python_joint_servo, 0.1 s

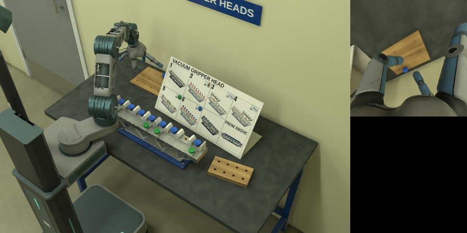R joints 24 -50 29 87 10 53 2, 662 105 151, 22 -1 -97, 94 27 21, 41, tips 0 -30 157, 124 0 138, 0 30 157, -124 0 138. Torso joints 591. Base. Camera -649 -1170 1579, 55 44 -71, 60 -80 -3
arm.servo_j([0.418, -0.870, 0.498, 1.517, 0.182, 0.921, 0.027])
arm.gripper.move(0.041)
arm.move_thumb(0.000, -0.030, 0.157)
arm.move_index(0.124, 0.000, 0.138)
arm.move_middle(0.000, 0.030, 0.157)
arm.move_ring(-0.124, 0.000, 0.138)
torso.move(0.591)
base.move(0.000, 0.000, 0.000)

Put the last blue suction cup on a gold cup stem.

arm.servo_j([0.387, -0.763, 0.635, 1.371, 0.154, 0.892, -0.087])
arm.gripper.move(0.042)
arm.move_middle(0.000, 0.031, 0.157)
